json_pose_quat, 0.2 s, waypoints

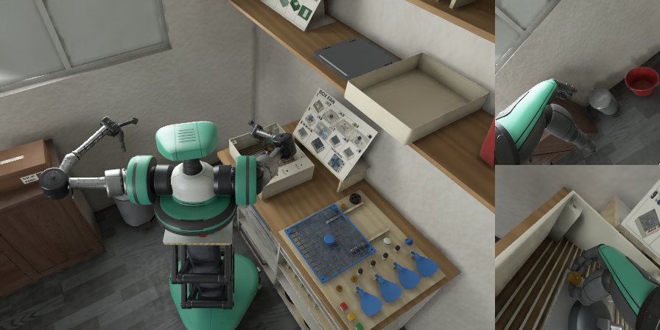R 605 -333 808, 0 1 -100, 46 -89 0, 27, tips 14 26 124, 24 68 125, 7 68 124, -10 41 57, -22 40 52. L 366 405 1095, 0 0 -100, -91 -42 0, 96, tips 15 12 123, 21 -106 124, 4 -106 125, -13 -107 122, -28 -104 102. Base. Camera -839 -222 2271, 67 1 -74, 1 -100 -1
{"right": {"position": [0.605, -0.333, 0.808], "rotation": [0.003, -0.972, -0.236, -0.003], "gripper": 0.027, "thumb": [0.014, 0.026, 0.124], "index": [0.024, 0.068, 0.125], "middle": [0.007, 0.068, 0.124], "ring": [-0.010, 0.041, 0.057], "little": [-0.022, 0.040, 0.052]}, "left": {"position": [0.366, 0.405, 1.095], "rotation": [0.001, -0.844, 0.537, -0.001], "gripper": 0.096, "thumb": [0.015, 0.012, 0.123], "index": [0.021, -0.106, 0.124], "middle": [0.004, -0.106, 0.125], "ring": [-0.013, -0.107, 0.122], "little": [-0.028, -0.104, 0.102]}, "base": [0.000, 0.000, 0.000]}

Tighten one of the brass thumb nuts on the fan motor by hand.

{"right": {"position": [0.604, -0.332, 0.809], "rotation": [0.002, -0.885, -0.466, -0.004], "thumb": [0.014, 0.026, 0.123], "middle": [0.006, 0.069, 0.125], "ring": [-0.010, 0.041, 0.061], "little": [-0.021, 0.040, 0.056]}, "left": {"position": [0.365, 0.405, 1.096], "rotation": [0.002, -0.844, 0.536, 0.000]}, "base": [0.000, 0.000, 0.001]}
